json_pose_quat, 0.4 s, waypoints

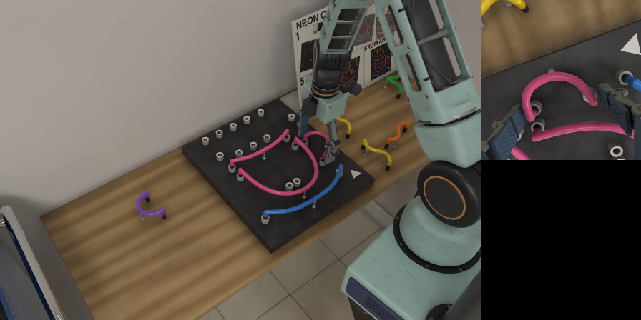R 415 -166 825, -1 0 -100, -98 21 1, 100. Base. Camera -51 547 1695, 48 -46 -75, -69 -72 0
{"arm": {"position": [0.415, -0.166, 0.825], "rotation": [0.004, 0.628, -0.778, -0.001], "gripper": 0.100}, "base": [0.000, 0.000, 0.000]}

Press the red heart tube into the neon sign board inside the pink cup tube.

{"arm": {"position": [0.415, -0.166, 0.868]}}
